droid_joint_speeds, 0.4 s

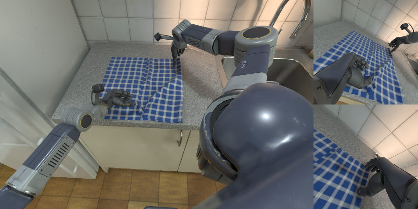R joints 63 90 -109 50 77 -46 43, 574 -615 61, 0 -1 -100, 70 -71 0, 70, tips 15 4 125, 21 89 125, 4 90 125, -12 90 122, -27 91 108. L joints -3 54 -70 67 61 -31 62, 486 -263 70, -32 -80 -51, -94 31 12, 30, tips 15 -24 124, 21 -70 126, 4 -69 125, -13 -69 122, -28 -72 109. Torso joints 627. Camera 89 -52 574, 47 -42 -77, -67 -75 0

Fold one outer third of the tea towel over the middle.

[0.00, 0.00, 0.00, 0.00, 0.00, 0.00, 0.00, 0.27, 0.000, 0.000, 0.000, 0.000, 0.000, 0.000, 0.000, 0.000, 0.000, 0.000, 0.000, 0.000, 0.000, 0.000, 0.000, -0.05, 0.32, -0.16, 0.09, -0.26, -0.27, -0.03, 0.68, 0.000, 0.000, 0.000, 0.000, 0.000, 0.000, 0.000, 0.000, 0.000, 0.000, 0.000, 0.000, 0.000, 0.000, 0.000, -0.001]
